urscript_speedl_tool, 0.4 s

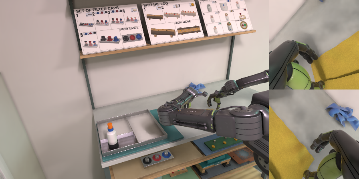R 513 666 1073, 0 100 0, -37 0 93, 50, tips 15 15 124, 24 79 125, 6 80 125, -10 40 66, -21 39 59. L 302 667 1041, -1 100 1, 9 1 -100, 49, tips 15 -15 124, 24 -79 125, 6 -79 125, -10 -41 66, -21 -39 60. Base. Camera 699, -4 41 91, 100 9 0

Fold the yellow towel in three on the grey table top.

speedl(in_tool([0.004, 0.002, 0.002, 0.00, 0.00, 0.04]), a=5) # right
rq_move(122) # right
set_thumb([0.000, 0.000, 0.000]) # right
set_index([0.000, 0.000, 0.000]) # right
set_middle([0.000, 0.000, 0.000]) # right
set_ring([0.000, 0.000, 0.000]) # right
set_little([0.000, 0.000, 0.000]) # right
speedl(in_tool([-0.003, -0.010, 0.001, 0.00, 0.00, 0.02]), a=5) # left
rq_move(123) # left
set_thumb([0.000, 0.000, 0.000]) # left
set_index([0.000, 0.000, 0.000]) # left
set_middle([0.000, 0.000, 0.000]) # left
set_ring([0.000, 0.000, 0.000]) # left
set_little([0.000, 0.000, 0.000]) # left
set_base([0.000, 0.000, 0.000])
